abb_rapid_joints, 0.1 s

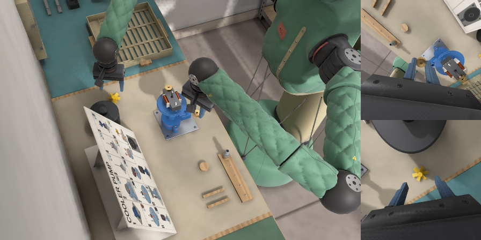R joints 114 23 -121 86 -66 71 -14, 871 -56 75, 0 0 -100, 92 -38 0, 68. L joints 107 56 -88 120 106 -99 100, 638 236 212, 0 0 -100, 56 -83 0, 24. Torso joints 556. Base. Camera 987 878 1306, -22 -49 -85, -94 34 5
T_ROB_R: MoveAbsJ [114.1,22.5,-121.3,85.9,-65.8,71.4,-14.0], vmax, fine, tool0;
T_ROB_R: g_MoveTo 68.0;
T_ROB_L: MoveAbsJ [106.7,55.6,-87.9,120.1,105.6,-98.8,99.8], vmax, fine, tool0;
T_ROB_L: g_MoveTo 23.5;
Set_torso [555.8];
Set_base [0.0,0.0,0.0];

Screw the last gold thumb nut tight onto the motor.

T_ROB_R: MoveAbsJ [114.2,22.5,-121.2,85.9,-65.7,71.6,-14.0], vmax, fine, tool0;
T_ROB_L: MoveAbsJ [108.8,52.1,-89.1,117.3,106.7,-98.2,120.3], vmax, fine, tool0;
T_ROB_L: g_MoveTo 12.6;
Set_torso [552.6];
